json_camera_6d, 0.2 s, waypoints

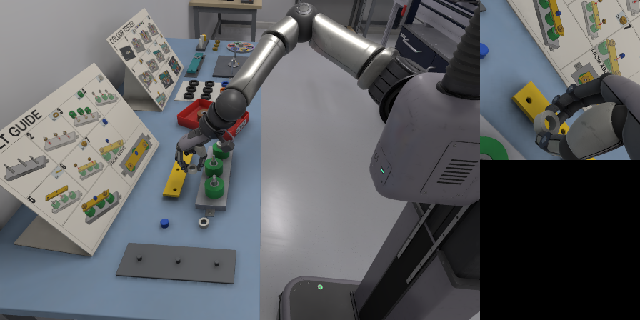R -123 18 760, -3 77 64, -100 -4 0, 17, tips 13 24 104, 20 54 106, 6 53 105, -8 34 49. Base. Camera 1396, 3 -77 -64
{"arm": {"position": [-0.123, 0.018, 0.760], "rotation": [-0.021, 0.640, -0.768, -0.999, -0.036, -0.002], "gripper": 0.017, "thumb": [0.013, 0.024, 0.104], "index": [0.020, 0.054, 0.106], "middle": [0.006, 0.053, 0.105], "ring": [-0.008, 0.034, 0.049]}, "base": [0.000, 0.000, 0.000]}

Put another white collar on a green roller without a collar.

{"arm": {"position": [-0.091, -0.017, 0.782], "rotation": [-0.065, 0.637, -0.768, -0.997, -0.064, 0.031], "gripper": 0.002, "thumb": [0.014, 0.039, 0.100], "index": [0.018, 0.044, 0.103], "middle": [0.005, 0.047, 0.104], "ring": [-0.008, 0.035, 0.047]}, "base": [0.000, 0.000, 0.000]}
